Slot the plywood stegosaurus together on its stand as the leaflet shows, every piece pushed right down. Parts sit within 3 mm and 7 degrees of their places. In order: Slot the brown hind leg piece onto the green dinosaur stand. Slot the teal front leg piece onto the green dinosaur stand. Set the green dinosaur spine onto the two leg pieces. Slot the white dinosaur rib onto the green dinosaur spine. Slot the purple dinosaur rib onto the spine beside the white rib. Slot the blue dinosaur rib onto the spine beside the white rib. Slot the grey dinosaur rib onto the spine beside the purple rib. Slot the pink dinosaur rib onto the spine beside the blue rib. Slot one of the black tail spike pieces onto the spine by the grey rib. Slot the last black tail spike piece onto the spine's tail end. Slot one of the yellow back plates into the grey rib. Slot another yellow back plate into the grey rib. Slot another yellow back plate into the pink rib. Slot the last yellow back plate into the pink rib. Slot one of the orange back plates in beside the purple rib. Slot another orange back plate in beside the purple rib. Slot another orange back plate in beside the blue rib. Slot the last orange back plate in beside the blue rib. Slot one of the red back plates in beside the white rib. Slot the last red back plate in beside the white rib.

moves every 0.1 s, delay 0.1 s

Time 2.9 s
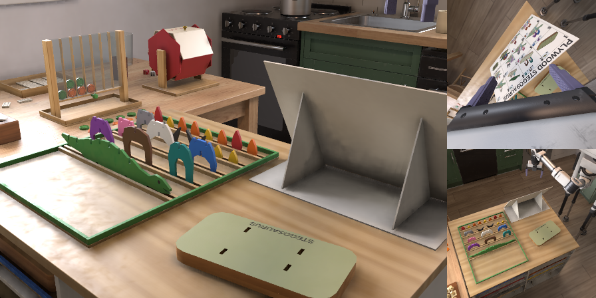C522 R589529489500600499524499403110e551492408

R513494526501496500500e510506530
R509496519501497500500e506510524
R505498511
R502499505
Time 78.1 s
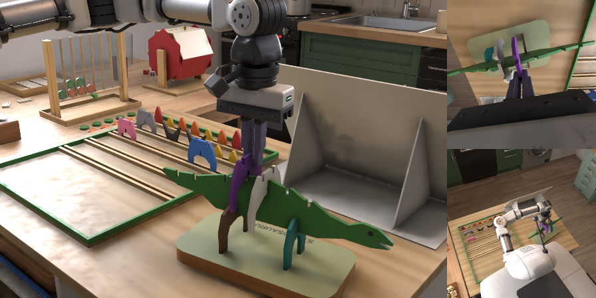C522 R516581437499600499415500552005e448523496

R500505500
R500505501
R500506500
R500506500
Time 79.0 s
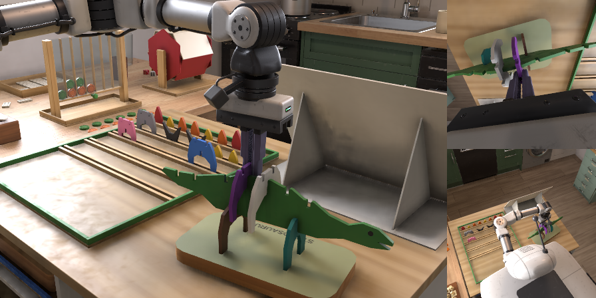C522 R516585437499600499415500552005e448525496

R500506500500501500516
hold
hold
hold
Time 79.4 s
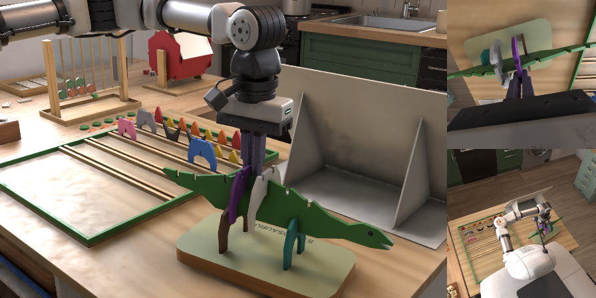C522 R516586437499600499415500553005e448526496

hold
hold
R500498500
R501491500
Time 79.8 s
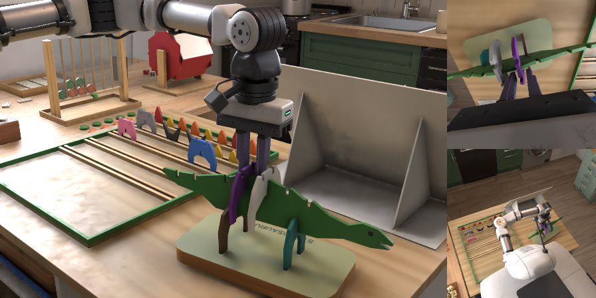C522 R516586437499600499415500553021e448526496

R501483500500499500500
R499478505500497500500
R496479512501495500500
R491484523500490500500
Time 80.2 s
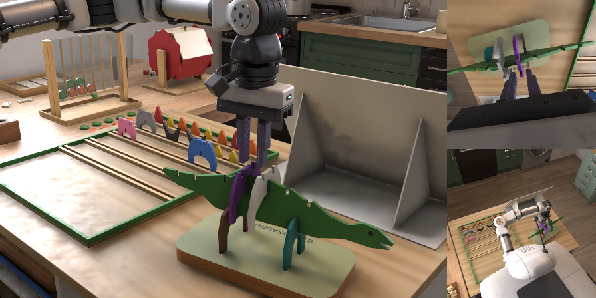C522 R516579438499600499414500550021e448523496

R488489532500485500500
R487495539500482500500
R488499540500481500500
R488501541500481500500
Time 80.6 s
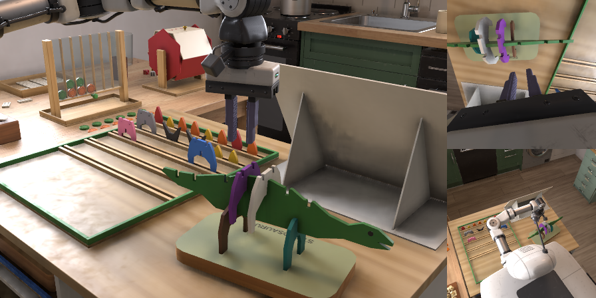C522 R511576452500600500405500531021e440520503

R488501541500481500500
R487502541500481500500
R487504541500481501500
R487505540500481501500
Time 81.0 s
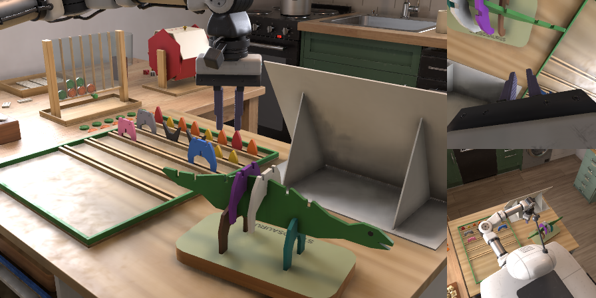C522 R506576468500600499400500504021e428520511

R487506540500481500500
R486507539501481500500
R486508540501481500500
R488509540500481500500
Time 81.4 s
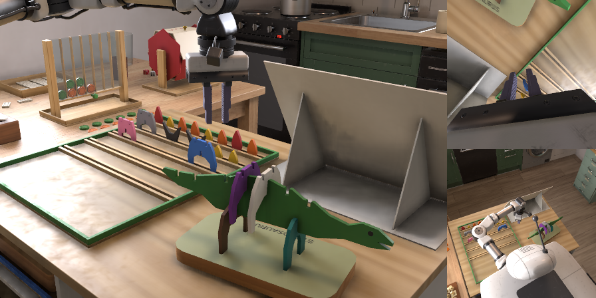C522 R500579485500600500403500477021e418520517

R489510541500481500500
R488512541500481500500
R486513542500481500500e479509508
R486516542500481500500e481510507
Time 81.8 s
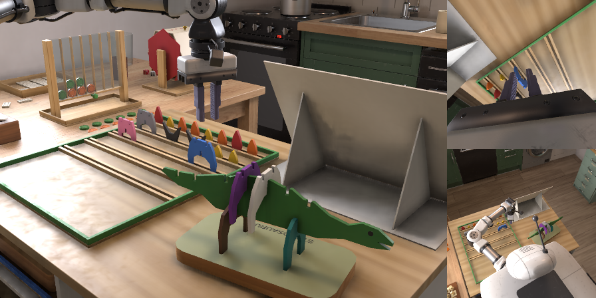C522 R495583501500600499413500451021e408522521

R486518541501481500500e482510506
R488521536501483500500
R490522529500486500500
R494521520500491500500
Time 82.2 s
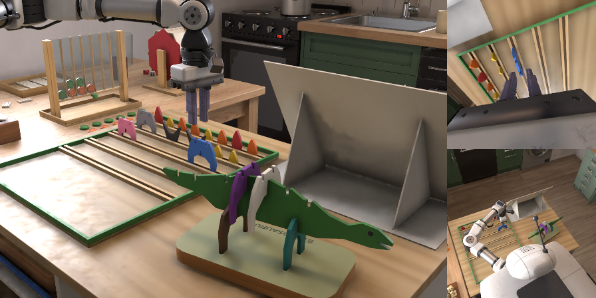C522 R490591517500600500428500431021e401526523

R497518511500495500500
R500511505
R500505501
hold
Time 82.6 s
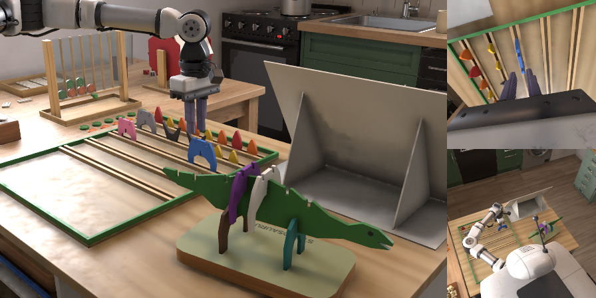C522 R489597522500600499433500426021e399530524

hold
R500500500
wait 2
R499510499
R499519498
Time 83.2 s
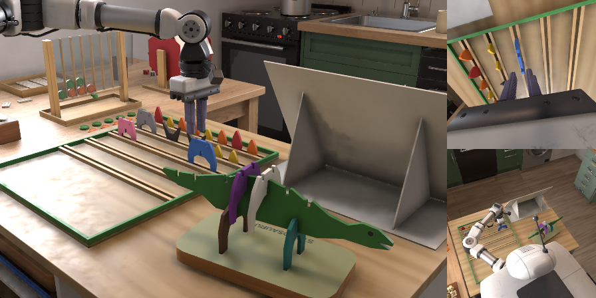C522 R489598521500600500432500426021e399530524

R499523499
R500518500500500500496
R500512501
R500505500
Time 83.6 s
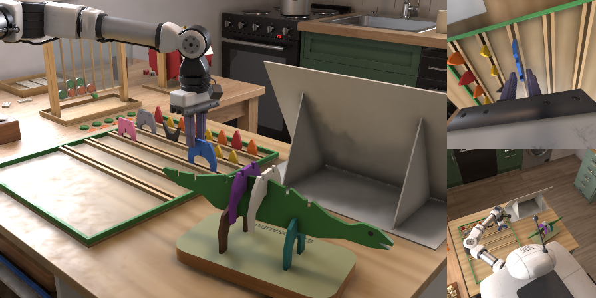C522 R488606521500600499432499426021e399534524

R500501500500500500506
hold
R500500500500500500483
hold
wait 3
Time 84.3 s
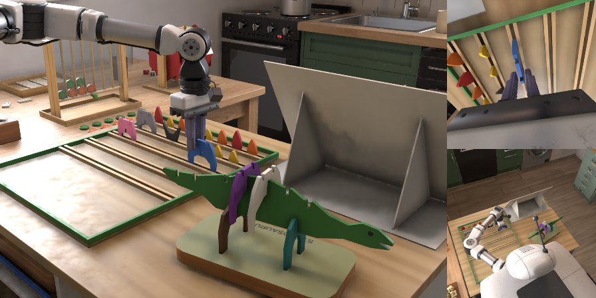C522 R488607521500600499432499426016e399534524

hold
R500498500
R500489500
R500479498500501500500
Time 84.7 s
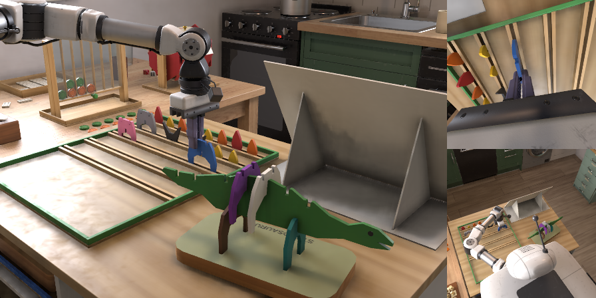C522 R488607521500600499432499426005e399534524

R504467490500504500500
R508460480500508500500
R514458469500512500500
R518461461500516500500
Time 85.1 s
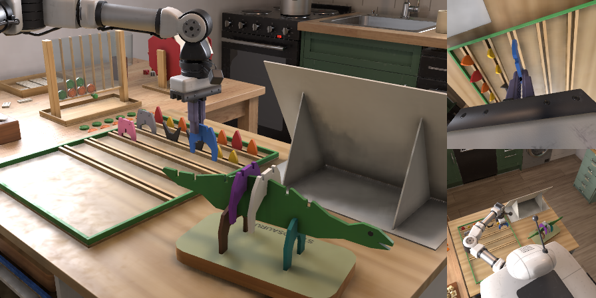C522 R490594517500600500428500430005e400528523

R521465456500518501500
R522468454500518500500
R521471454500519500500
R521473454500520500500
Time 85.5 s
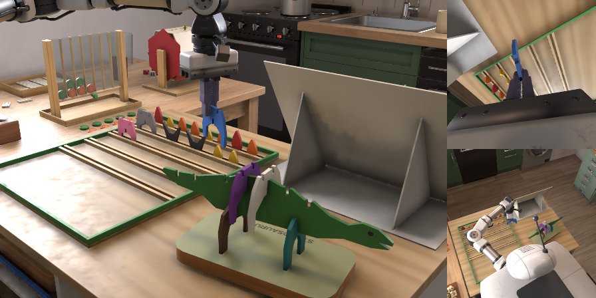C522 R498580500500600500414500449005e410521520

R522476454499520500500
R523479454499520500500
R522482454500520500500
R522483452500520500500
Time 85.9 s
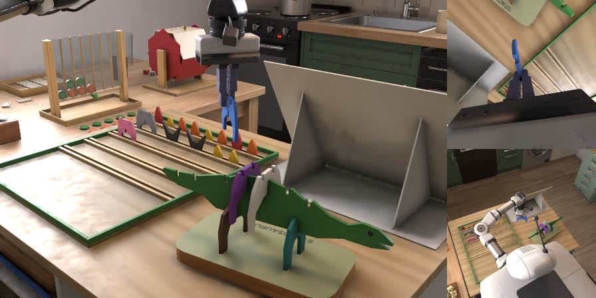C522 R507569481500600499403500476005e423516514

R521484452500520500500
R521486452500520500500
R520490453500520499500
R520493453500520499500
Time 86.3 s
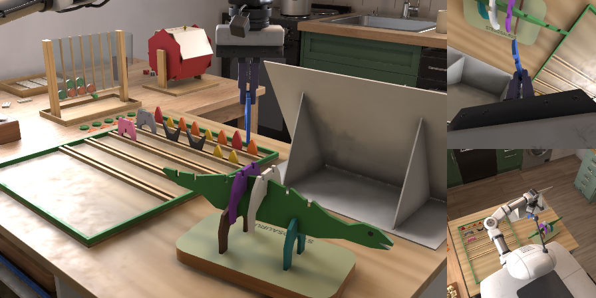C522 R516563462499600500400499504005e437513504

R521497453500520500500
R521500453500519500500
R521507453499519500500
R520515456499519499500
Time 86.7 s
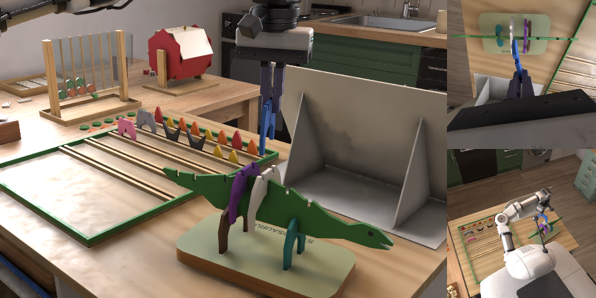C522 R525561442499600500405499532005e450513491

R515526467500514499500
R510534479500509499500
R505533491
R502526498
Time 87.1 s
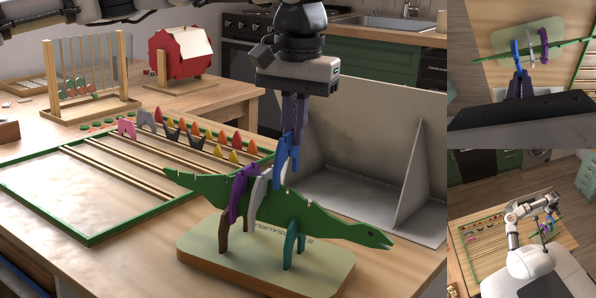C522 R531571428500600500414500551005e458519481

R500516501500500500500
R499508501
R499504500
hold
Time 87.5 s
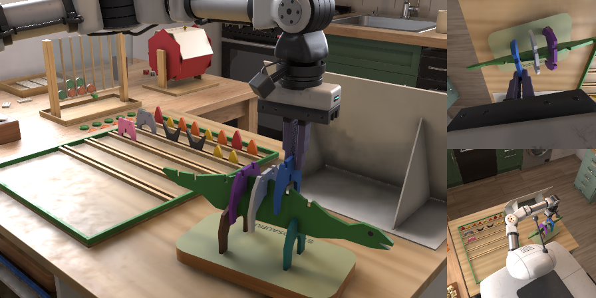C522 R532578428500600500415500552005e459522481

hold
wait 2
R501501501
R501503501
R500505500
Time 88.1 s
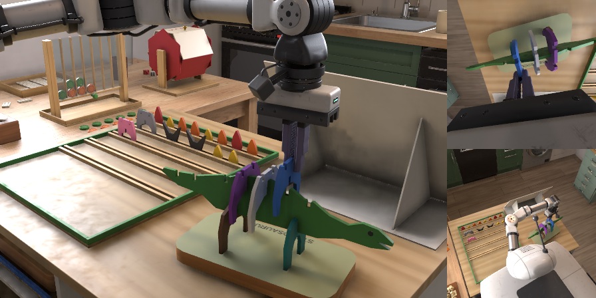C522 R532579428500600500415500552005e459523481

R500506500
R500506500
R500506501
R500506500
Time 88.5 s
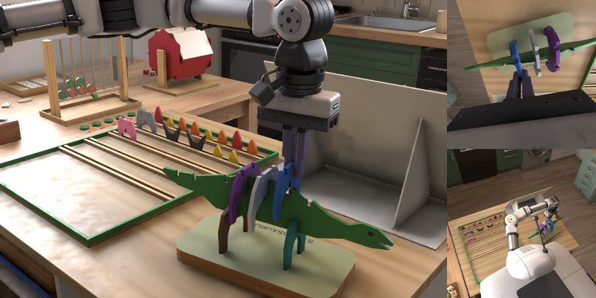C522 R532581428500600500415500552005e459524481

R500506500
R500506500
R500506500
R500506500
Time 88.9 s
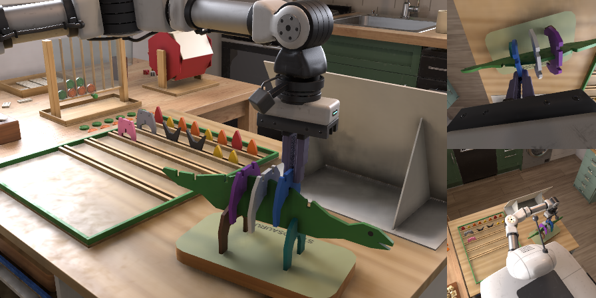C522 R532584428500600500415500552005e459525481

R500506500
R500504500
R500502500
hold
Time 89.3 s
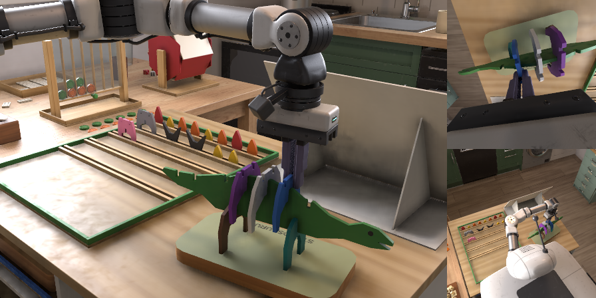C522 R532586428500600500415500552005e459526481

hold
R500503500
R500505500500500500516
R501505500
hold
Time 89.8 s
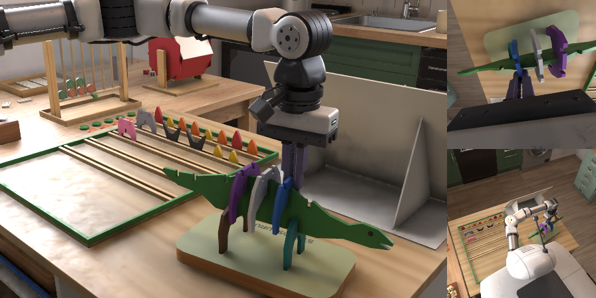C522 R532587428500600500415500552005e459527481

hold
R500500500
hold
R500498500
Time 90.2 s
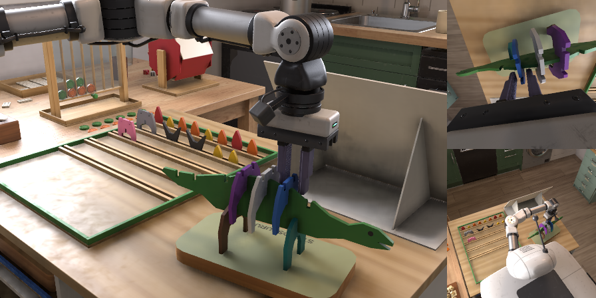C522 R532588428500600500415500552021e459527481

R500490500
R500480501
R497474507500499500500
R492475516500496500500
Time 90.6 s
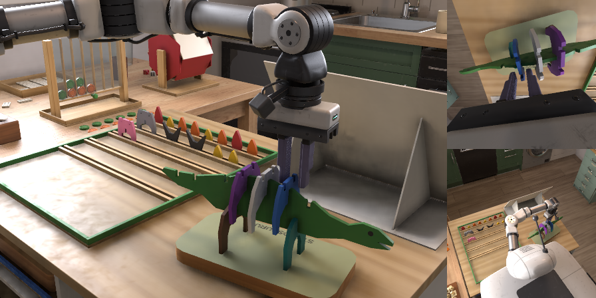C522 R532584428500600500415500552021e459525481

R484480530500492500500
R477486541500490500500
R473490548500488501500
R473494549500487501500e466499537
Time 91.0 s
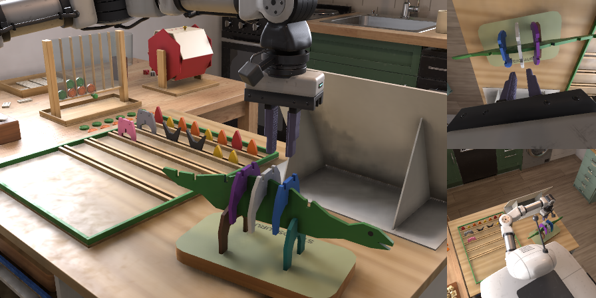C522 R526575439500600500410500544021e452520491

R473497548500487501500
R473498548500487500500
R473498549500487500500
R473499551500487500500
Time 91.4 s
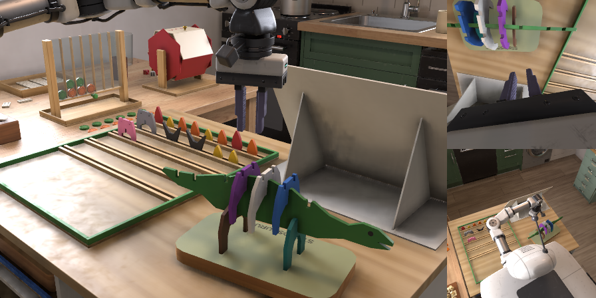C522 R515573459500600500404500526021e437519505

R473500551500487501500
R473501551500487501500
R473503551500487501500
R474505552500487500500
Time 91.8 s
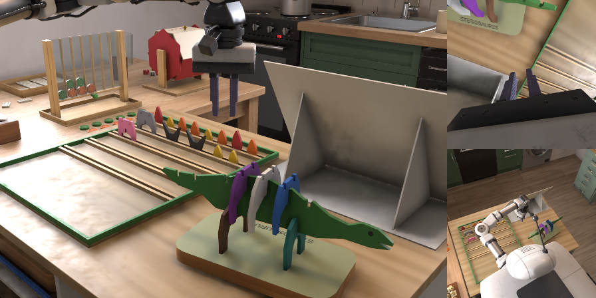C522 R503573480500600500400500508021e421519515

R474505551500487500500
R473505550500487501500
R472504549500487501500
R472505549501487500500
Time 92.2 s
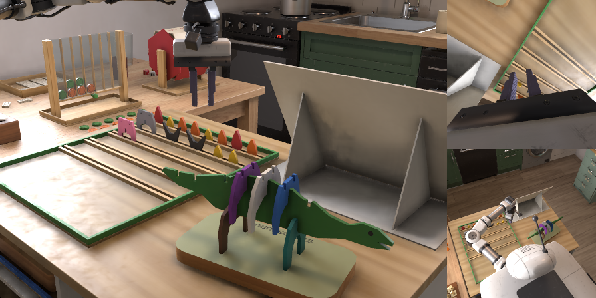C522 R492575501500600499401500489021e404520522

R473507549501487500500
R473509550500487500500
R473509550500487500500
R472509550500487500500
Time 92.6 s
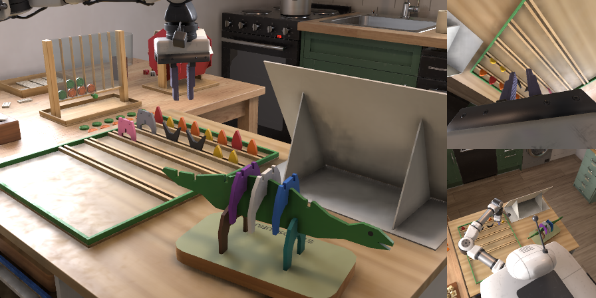C522 R481578521500600499404500471021e391522524

R473509551500488501500
R474510552501488501500
R474511551501487500500
R473511549501487500500
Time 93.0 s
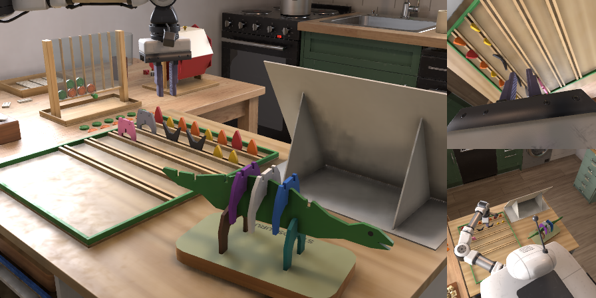C522 R469582542499600499411499454021e381524525

R472512549500487500500
R473514549500487500500
R474516549500488500500
R475517547501488500500
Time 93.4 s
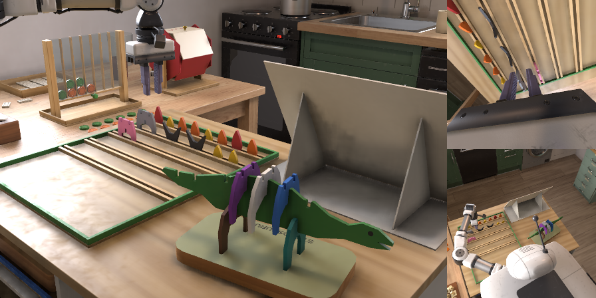C522 R458587562500600499421499439021e376527525

R479519541501489500500
R483520533501491500500
R488520522501494500500
R492517513501497500500
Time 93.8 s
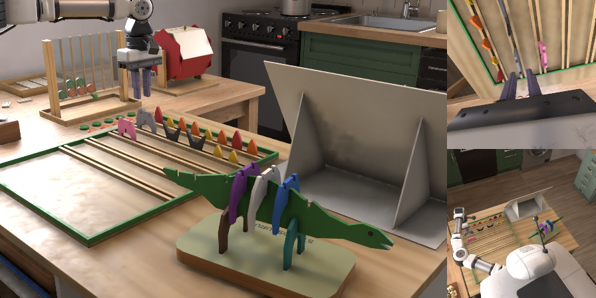C522 R449594579500600499432499427021e377531525

R497512506
R499506502
R501502500500500500500
hold
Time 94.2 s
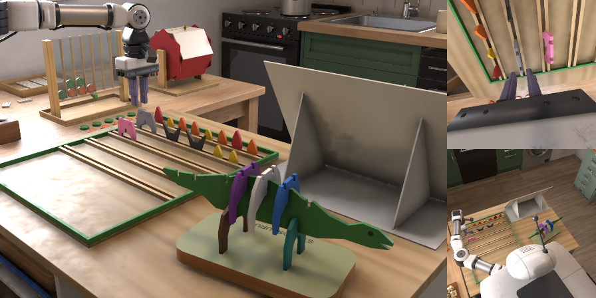C522 R447600582500600500434500425021e377534525

hold
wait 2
R501509499
R503517499500501500500
R502522499
